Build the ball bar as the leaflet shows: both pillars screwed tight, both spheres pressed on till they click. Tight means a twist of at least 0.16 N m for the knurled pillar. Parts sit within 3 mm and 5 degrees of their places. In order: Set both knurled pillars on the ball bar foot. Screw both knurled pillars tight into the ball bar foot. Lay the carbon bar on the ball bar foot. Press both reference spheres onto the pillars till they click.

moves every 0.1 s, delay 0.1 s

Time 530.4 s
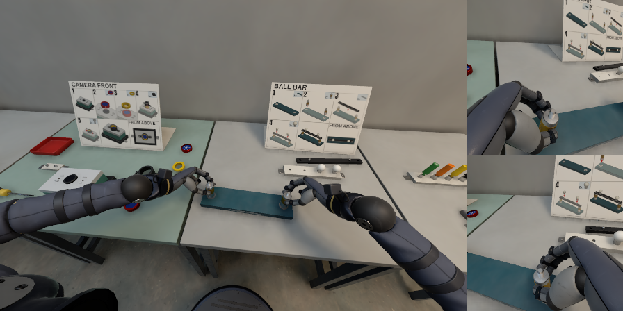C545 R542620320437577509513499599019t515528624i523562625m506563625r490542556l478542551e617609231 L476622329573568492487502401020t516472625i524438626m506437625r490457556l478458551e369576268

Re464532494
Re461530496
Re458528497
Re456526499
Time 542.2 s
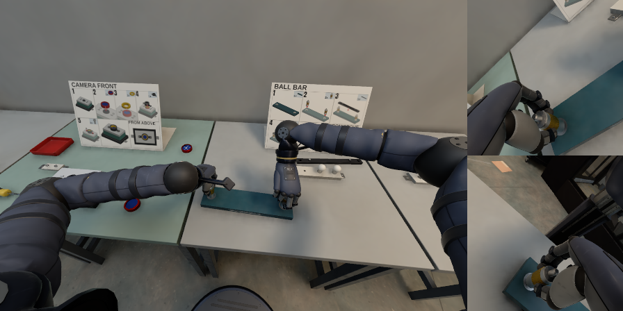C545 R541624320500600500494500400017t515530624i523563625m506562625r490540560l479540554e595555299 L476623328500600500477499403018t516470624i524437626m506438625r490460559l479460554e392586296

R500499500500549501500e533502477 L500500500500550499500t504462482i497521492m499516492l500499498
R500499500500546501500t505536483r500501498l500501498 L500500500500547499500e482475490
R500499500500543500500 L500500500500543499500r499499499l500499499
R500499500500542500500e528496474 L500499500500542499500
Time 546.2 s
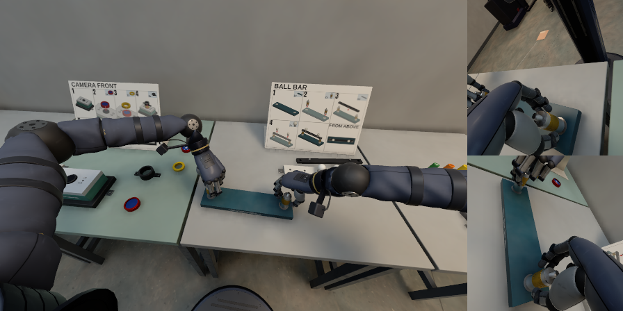C545 R541623320500600501425500566033t515523624i524570625m506571625r490540565l478539557e625547269 L476623329500600500435500576033t516477625i524430626m507429625r490459564l479460557e401557310

R501500502500474500500m500499500l501500502e497499504 L500499499500472499500
R501500501500474500500 L500500500500472499500r500501501e481496486
R500500499500473500500e500516504 L500500500500473500500l501501501
R499499500500471500500 L500500500500472500500
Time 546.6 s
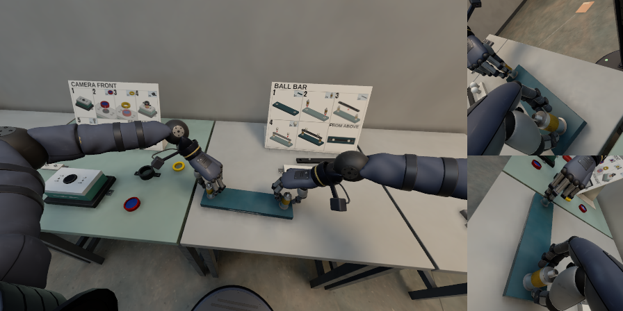C545 R541623320500600501405500532032t515523624i524570625m506570625r490540566l479539559e624545271 L476623329500600500409500542033t516477625i524430626m507429625r490459566l478460559e391557303

R500501500500468500500 L500500499500468500500
R500500500500465500500 L500500500500464500500e485484486
R500500500500466500500 L499500500500464500500
R500500500500468500500e485506520 L500499499500467500500
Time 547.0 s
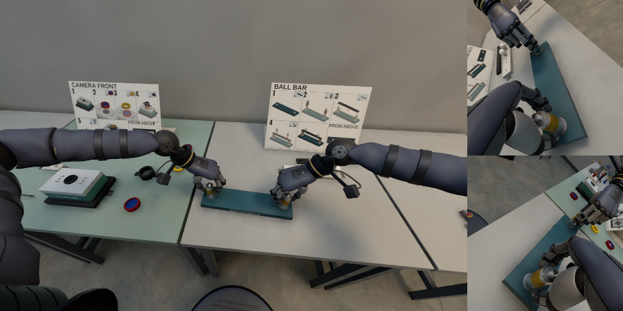C545 R541623320500600501403500478032t515523624i524570625m506570625r490540566l479539559e620554277 L476623329499600500401499486033t516477625i524430626m507429625r490460566l479461560e384550296

R500500500500470500500 L501499499500469500500e491505492
R500500500500470500500 L501500499500469500500
R499500500500467499500 L499501500500465500500
R500500500500464499500e475500524 L500500501500462500500e498539497
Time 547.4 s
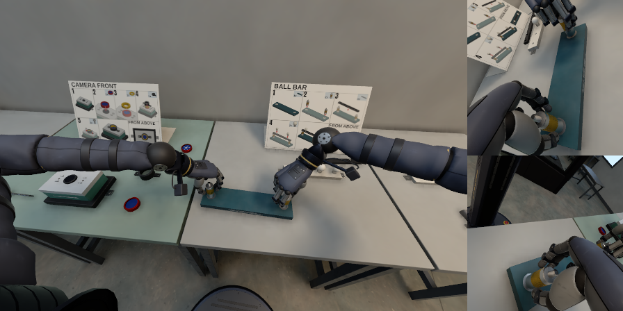C545 R541623320499600500420499441032t515523624i524570625m506570625r490540566l479539559e614555284 L476623328499600499415499447033t516477625i524430626m507429625r490460566l479461560e382552294

R500500500500460499500 L500499501501458500500
R500500501500456500500e469498525 L498500501501452500500
R500501500500453500500 L501499502501450500500
R500500500500452499500e469496520 L502500501500450500500
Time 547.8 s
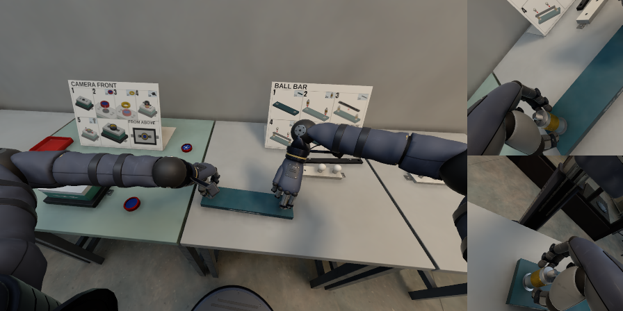C545 R541622320499600500470500404032t515523624i524570625m506570625r490540566l479539559e603554294 L476622328501600500466500406033t516477625i524430626m507429625r490460566l479461560e385564297

R500500501500464499500 L501500500500462501500e534507525
R500500500500484499500 L500500500500483501500
L500500499500496501500
L500500499
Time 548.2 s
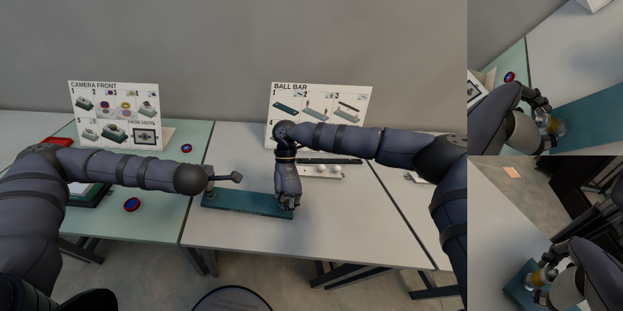C545 R541623320500600499512499401032t515523624i524570625m506570625r490540566l479539559e593554299 L476623329501600500508500400033t516477625i524430626m507429625r490460566l479461560e397568306

Ri500499500m500499500 Lt499499500i500502500m500501500
Rt500505500i500495500m500495500 Lt499495500i500506500m500505500
Rm500495500 Lt500495500
Ri500495500m500495500 Lt500495500i500506500m500505500
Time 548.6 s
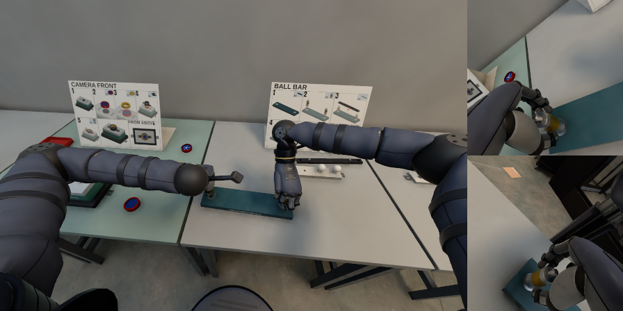C545 R541623320500600500512500401027t515525624i524567626m506567626r490540566l479539559e593554299 L476623328501600500508500400027t515474625i524433626m507432625r490460566l479461560e397569306

Rt500504500i500495500m500495500 Lt500499500i500506500m500505500
Rt500504500i500497500m500495500 Li500502500m500505500
Rt500501499m500499499 Lt500498499i500503499m499500500
Rt501516495i498491497m500492496r500500498l500500499 Lt502482495i498509497m499506497r500500498l500499498
Rt503530488i497484494m499486492r500500497l500500497 Lt503469488i497516494m499512494r500500497l500500497
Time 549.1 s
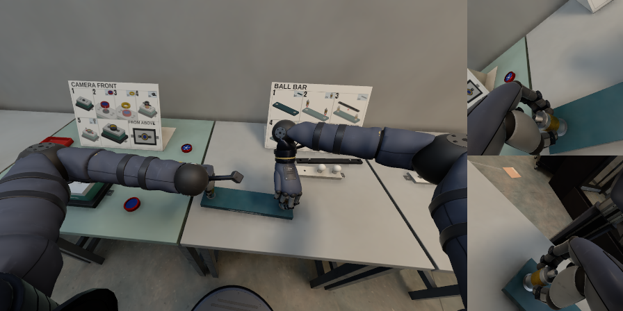C545 R541623320500600500512500401021t515528624i524564626m506564626r490540566l479539559e593554299 L476623329500600500508500400022t515473625i524437626m506436626r490460566l479461560e397568306

Rt504537484i497480492m499482491 Lt504466486i497518493m499515493r500500497l501500497
Rr500500497l501501497 Lt504467486i497519493r500500497l501500497
R500499500500513500500t505536484m500482492r500500497 L500499501500513500500t504471489i498517494m500512495r500500497
R500500500501533500500l501501498 L500500501500534500500t503473490i498515494m501510495r500500497l500500498
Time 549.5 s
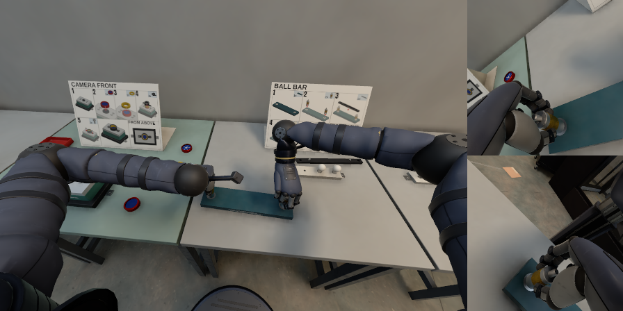C545 R541623320500600500509500400017t515530624i525562625m506563625r490540563l479540556e593554299 L476623328500600500506500400018t514470624i524438626m505438624r490460562l479461556e397569306

R500500500501546500500m499481491r500500497l500500498e529503482 L500500500500546500500t504471489i497516494m501511495r500500497l500500498
R500500500500550501500 L500500500500550500500t504467486i496517493m500513494l500500498
R500500500500547501500r500501497l500500498e532500475 L500500499500548500500t505464484i496519493m499515493r500499497l500499498e475480479
R500500500500542501500 L500500499500543499500t505462483i496520492m499516493l500499498e488472490
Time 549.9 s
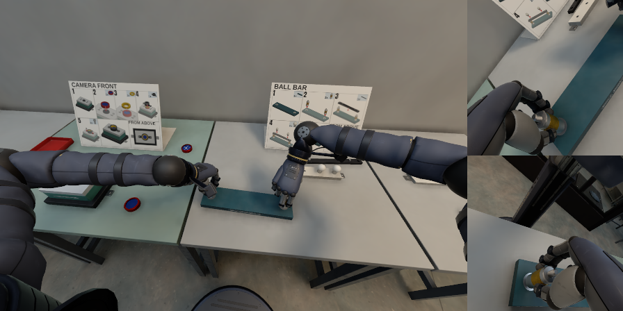C545 R541623320500600500444500417017t515530624i526562625m508563625r490540559l479540553e604556292 L476624329499600499442499418018t515470624i524438625m506438624r490460559l479461553e384563296

R500500500500539501500 L500500499500540499500
R500500500500536500500t506536483r500501498l500501499e516501485 L499500500500536499500m500516492r500499499l500499499e503472503
R500500500500532500500e519495480 L499500500500532499500
R500500500501531501500 L500500501500531500500
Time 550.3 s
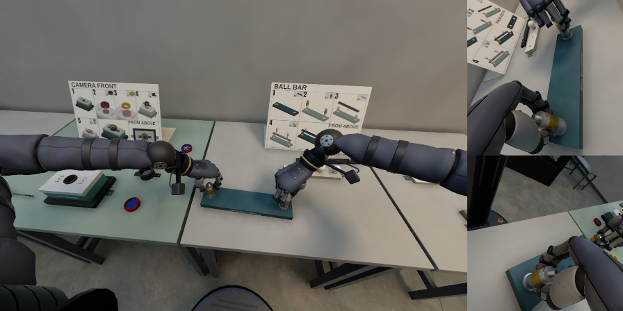C545 R541624320500600500408500460017t515530624i526562625m507563625r490542557l479541552e615555282 L476624328500600500407500463018t515470624i522437626m505438625r490459557l478459552e382552294

R500500500500533500500i495481492r499501499l500501499 L499500500500533500500i498522491r499499499l500499499
R499500500500536500500e513487481 L500500500500536500500e510507511
R499500500500536500500e508478486 L500500500500537500500
R500500500500532500500 L500499500500533500500
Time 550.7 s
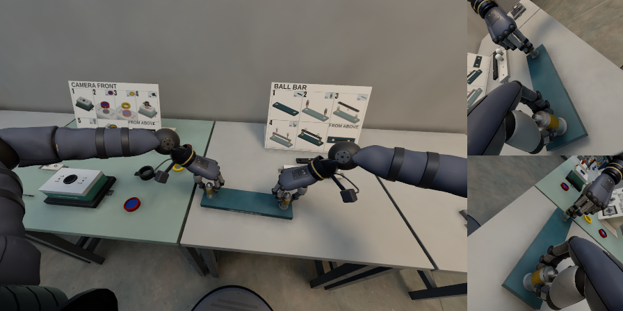C545 R541623320500600501401500511017t515530624i525562625m507563625r490542556l478542551e622551274 L476623329500600500401500513018t515470624i523437626m506438625r490458556l478458551e385551298

R500500500500528500500 L500499500500529500500t504467485i497519492m500514493r500499500
R499500500500527501500 L500499500500527500500t502474490i498516494m500511495
R499500500500527501500e502499496 L500499500500527500500e518502514
R499500500500527500500 L500499499500527500500
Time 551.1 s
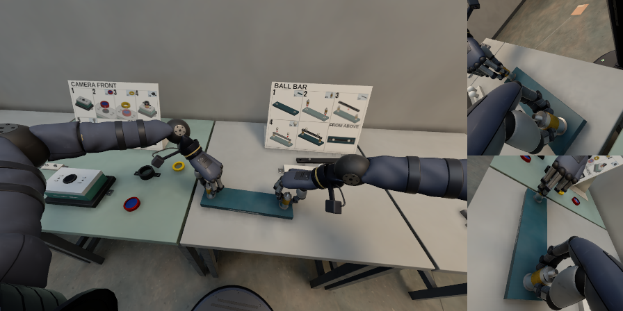C545 R541623320500600501414499551017t515530624i525562625m507563625r490543556l478542551e624542270 L476623329500600500416500554018t515470624i524437626m506437625r490457556l478458551e392555304

R499500500500528500500 L500499499500528500500
R499500500500530500500 L499499500500529500500t503472489i496517494m499512495
R499500500500535500500 L499499500500534500500
R499500500500542500500t507536483r500501500 L500499500500541501500t503474490i497516494
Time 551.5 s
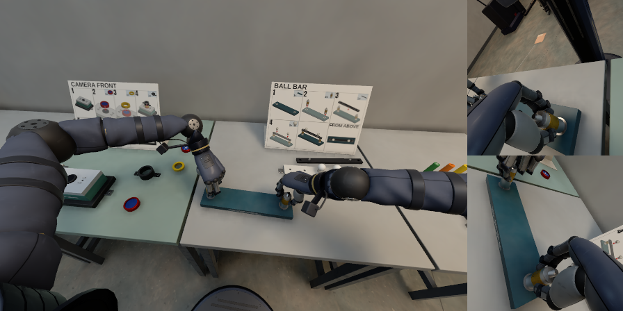C545 R541623320500600501444500583017t515530624i525562625m507563625r490543556l478542551e625548269 L476623329501600500448500585018t514470624i524437626m506437625r490457556l478458551e401556310

R499500501500547500500e481515528 L500499500500546501500e538493517
R499500501500549500500 L499499500500548500500t503472489i497517494m500512494
R499499501500550500500e465512540 L499499500500549500500t504468486i496519492m500514493e532493512
R499499501500551499500 L499499500501550500500t505465484i496521492m500516492
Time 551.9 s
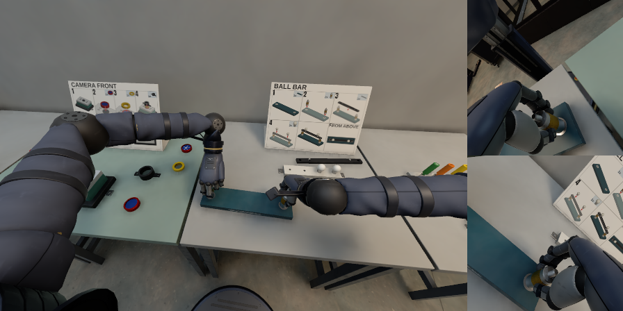C545 R541623320499600501510500599017t515530624i525562625m507563625r490543556l478542551e618555279 L476623329501600500515500599018t514470624i524437626m506438625r490457556l478458551e415556317

R499499501500538499500 L499499500501537501500t503472489i498517494m500512495
R499499501500518499500 L499499500500516501500t503474490i498516494m500511495
hold
Rt508536483 Lt504470488i497518493m500513494
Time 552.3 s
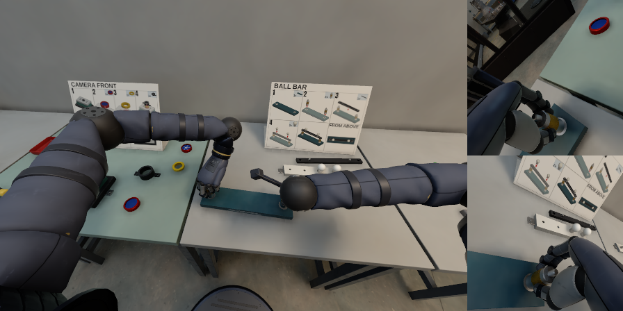C545 R541623320500600501552499586017t515530624i525562625m507563625r490543556l478542551e606560290 L476623329500600500555500583018t514470624i524437626m506437625r490457556l478458551e424555320

Rt508535484i496482493m498482491 Lt504468487i497519493m500514493
Rt504518494i498491497m499491496 Lt502484495i499509497m500507497
R499499501499499500500t499500500i500501500m501500500 L499499500500498500500t500501500i499500500m499500500
R499499501499497500500t499498500i500502500m501502500 L499499500500496500500t500502500i499498500m499498500
